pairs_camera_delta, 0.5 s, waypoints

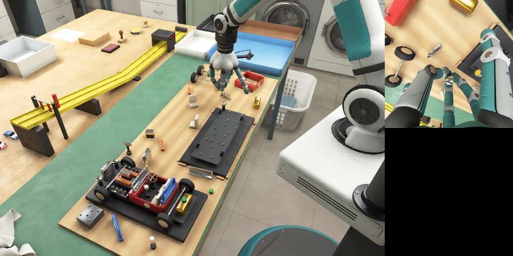R 117 -165 1159, 0 76 65, -68 47 -55, 6, tips 0 -12 146, 93 -30 144, 7 9 147, -6 8 146, -93 -30 144. Base. Camera 730, 0 -76 -65

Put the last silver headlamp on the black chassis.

position x=+16 y=+16 z=-20 rotation rx=+0.4 ry=+37.1 rz=+31.5 grip=-6 thumb thumb_x=+0 thumb_y=+16 thumb_z=-10 index index_x=+0 index_y=+0 index_z=+0 middle middle_x=-9 middle_y=-14 middle_z=-10 ring ring_x=+8 ring_y=-11 ring_z=-8 little little_x=+0 little_y=+0 little_z=+0
